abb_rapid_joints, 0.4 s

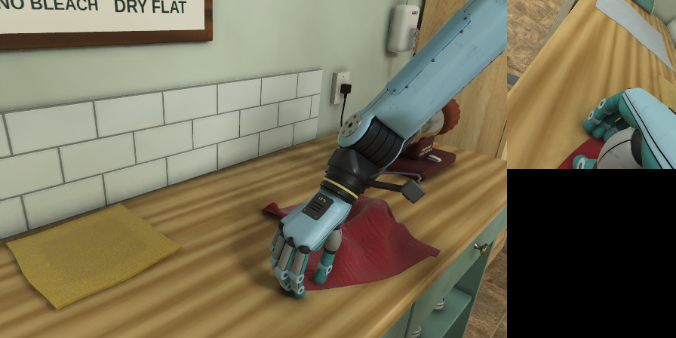R joints 80 32 42 125 37 28 -113, 620 -290 896, 1 1 -100, 80 60 1, 30, tips 15 25 124, 21 70 125, 4 70 125, -13 70 121, -28 73 109. Torso joints 583. Camera 710 195 1285, 0 -92 -39, -100 -2 3
MoveAbsJ [80.1,31.6,42.0,125.5,36.9,28.4,-113.3], vmax, fine, tool0;
g_MoveTo 30.4;
Set_thumb [15.1,24.6,124.4];
Set_index [21.3,69.9,125.1];
Set_middle [4.1,70.1,125.5];
Set_ring [-12.5,70.4,121.4];
Set_little [-27.9,72.8,109.2];
Set_torso [582.6];

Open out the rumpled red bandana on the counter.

MoveAbsJ [78.7,32.1,42.5,125.2,37.5,27.2,-112.6], vmax, fine, tool0;
g_MoveTo 30.3;
Set_thumb [16.0,24.5,124.5];
Set_index [20.6,70.2,125.6];
Set_middle [3.7,70.3,124.7];
Set_ring [-12.8,70.5,122.0];
Set_little [-27.8,72.9,109.1];
